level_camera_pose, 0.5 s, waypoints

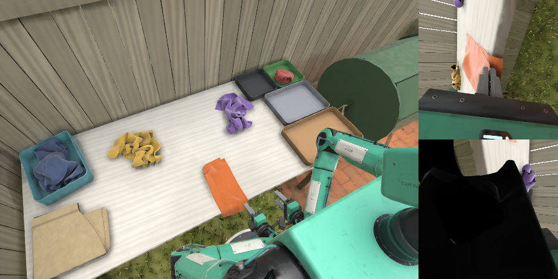R 347 1049 335, -39 47 80, -21 -88 42, 49. L 196 1053 291, -41 38 83, 16 93 -34, 2. Base. Camera 1067, 2 85 53, 100 -2 0
R587762334461547580479412542049 L549763323459538583516593466002 B500500500

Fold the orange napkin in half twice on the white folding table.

L545755324460552575525585454001
